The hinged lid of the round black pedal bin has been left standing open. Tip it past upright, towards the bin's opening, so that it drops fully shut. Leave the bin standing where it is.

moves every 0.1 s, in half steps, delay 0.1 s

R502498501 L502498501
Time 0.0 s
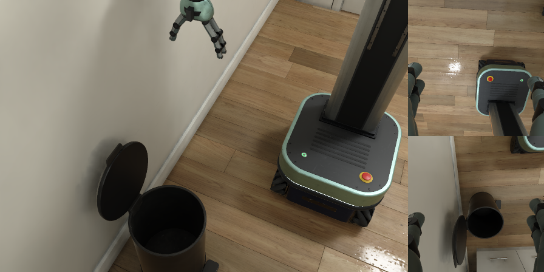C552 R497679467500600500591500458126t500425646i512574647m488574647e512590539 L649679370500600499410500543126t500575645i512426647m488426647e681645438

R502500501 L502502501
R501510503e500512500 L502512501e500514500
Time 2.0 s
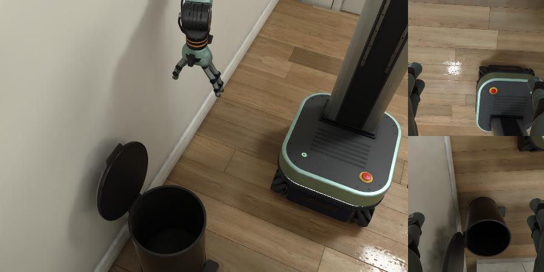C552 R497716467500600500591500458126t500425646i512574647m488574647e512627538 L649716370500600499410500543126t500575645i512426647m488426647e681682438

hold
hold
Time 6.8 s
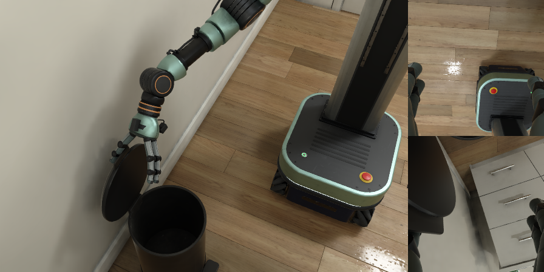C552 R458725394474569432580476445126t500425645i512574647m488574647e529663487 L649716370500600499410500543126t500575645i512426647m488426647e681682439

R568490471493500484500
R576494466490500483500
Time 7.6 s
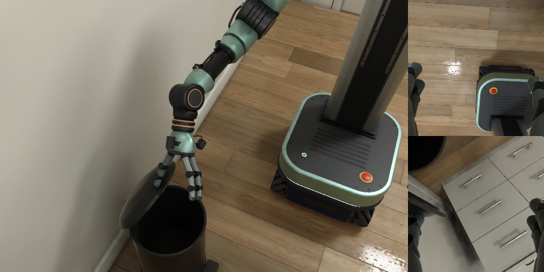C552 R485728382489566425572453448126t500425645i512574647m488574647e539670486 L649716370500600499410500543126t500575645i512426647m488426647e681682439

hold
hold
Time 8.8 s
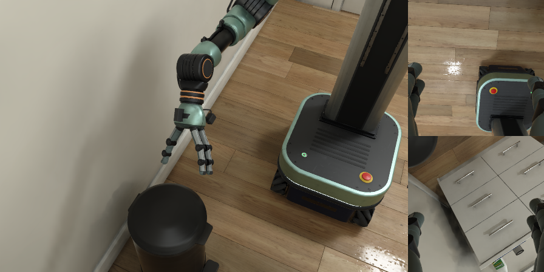C552 R490707387490566425572453449126t500425645i512574647m488574647e537671499 L649716370500600499410500543126t500575645i512426647m488426647e681682439

hold
hold
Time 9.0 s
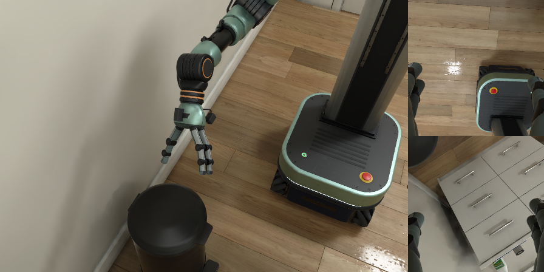C552 R490707387490566425572453449126t500425645i512574647m488574647e537671499 L649716370500600499410500543126t500575645i512426647m488426647e681682439

hold
hold
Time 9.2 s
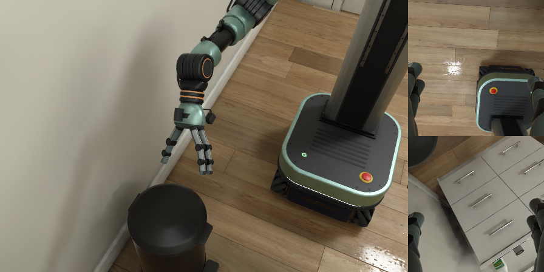C552 R490707387490565425572453449126t500425645i512574647m488574647e536671499 L649716370500600499410500543126t500575645i512426647m488426647e681682439

hold
hold
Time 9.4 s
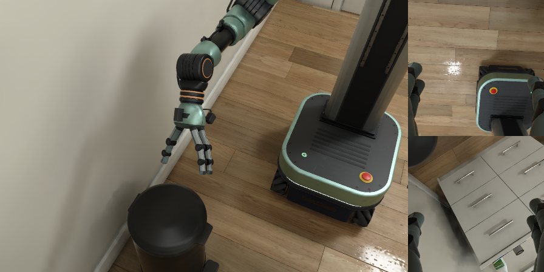C552 R490707387490565425572453449126t500425645i512574647m488574647e536671499 L649716370500600499410500543126t500575645i512426647m488426647e681682439

hold
hold
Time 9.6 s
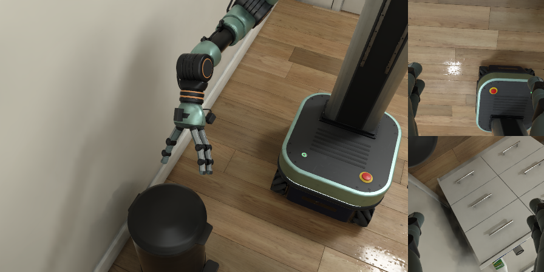C552 R490707387490565425572453449126t500425645i512574647m488574647e536671499 L649716370500600499410500543126t500575645i512426647m488426647e681682439

done
